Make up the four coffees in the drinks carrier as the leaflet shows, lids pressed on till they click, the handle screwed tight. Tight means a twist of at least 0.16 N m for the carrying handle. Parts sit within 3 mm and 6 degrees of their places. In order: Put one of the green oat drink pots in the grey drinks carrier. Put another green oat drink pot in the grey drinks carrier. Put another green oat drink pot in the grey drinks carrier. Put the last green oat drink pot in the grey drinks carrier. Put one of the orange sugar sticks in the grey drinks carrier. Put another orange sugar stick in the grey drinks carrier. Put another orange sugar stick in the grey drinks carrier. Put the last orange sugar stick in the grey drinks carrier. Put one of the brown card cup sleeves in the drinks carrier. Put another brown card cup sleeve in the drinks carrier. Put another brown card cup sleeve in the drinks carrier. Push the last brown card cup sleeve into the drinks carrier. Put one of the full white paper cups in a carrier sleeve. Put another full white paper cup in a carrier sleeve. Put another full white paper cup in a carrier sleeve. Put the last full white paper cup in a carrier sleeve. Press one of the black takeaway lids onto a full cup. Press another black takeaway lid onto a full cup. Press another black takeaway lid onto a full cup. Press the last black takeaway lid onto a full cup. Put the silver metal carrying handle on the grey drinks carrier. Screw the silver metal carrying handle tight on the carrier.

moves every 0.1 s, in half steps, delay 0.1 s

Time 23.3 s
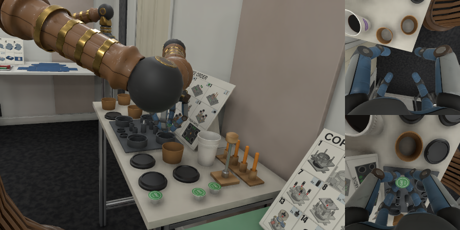C519 R502589478500600499403500525023t500478677i522500677m500521678r479500677e494526374 L411559609500600500489500401096t500558679i558500679m500443679r443500679e311516617

R487494602502492499500e520492601
R485498601502490499500e513494602
R485500601502490499500e508494600
R487510601504492498500e501498598
R488524594504492498500e495502595
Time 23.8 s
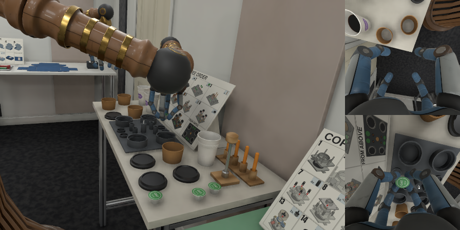C519 R498589507499600499401499516023t500478677i522500677m500521678r479500677e499524403 L411559609500600500489500401096t500558679i558500679m500443679r443500679e311516616

R492538563502492499500
R496546530
R499534507504498498500
R499512498
hold
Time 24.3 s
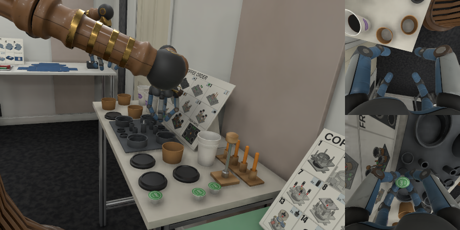C519 R496598523499600499401499511023t500478677i522500677m500521678r479500677e497527418 L411559609500600500489500401096t500558679i558500679m500443679r443500679e311516617

hold
hold
hold
R500498496
hold
